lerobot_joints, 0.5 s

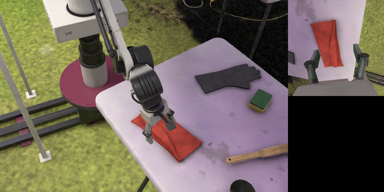R joints 2 57 110 13 89 -22, 897 27 876, 3 22 -98, 35 -92 -20, 95. Torso joints 241. Base. Camera 1437 -271 1788, -59 25 -77, 39 92 1
{"j1.pos": 1.8, "j2.pos": 56.6, "j3.pos": 110.3, "j4.pos": 12.6, "j5.pos": 88.9, "j6.pos": -22.0, "grip.pos": 76, "t1.pos": 240.8, "forward.pos": 0.0, "left.pos": 0.0, "turn_left.pos": 0.0}

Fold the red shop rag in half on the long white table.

{"j1.pos": -0.6, "j2.pos": 42.4, "j3.pos": 113.5, "j4.pos": 0.1, "j5.pos": 90.0, "j6.pos": -19.8, "grip.pos": 100, "t1.pos": 240.7, "forward.pos": 0.0, "left.pos": 0.0, "turn_left.pos": 0.0}
